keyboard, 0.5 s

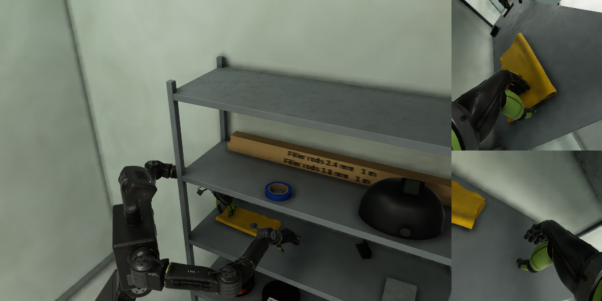R 229 1287 1426, 21 96 18, 72 -28 64, 51, tips 15 14 124, 21 80 125, 4 79 125, -13 80 121, -27 82 109. L -57 1351 1769, 4 100 6, -84 0 54, 42, tips 15 -19 125, 21 -75 126, 4 -76 126, -13 -76 121, -27 -78 110. Camera 1371, -2 48 88, 100 4 0

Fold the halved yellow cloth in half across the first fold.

L> a1 f2 s1 x11 thumb 0 -5 0 index 0 6 0 middle 0 5 0 ring 0 5 0 little 0 3 0
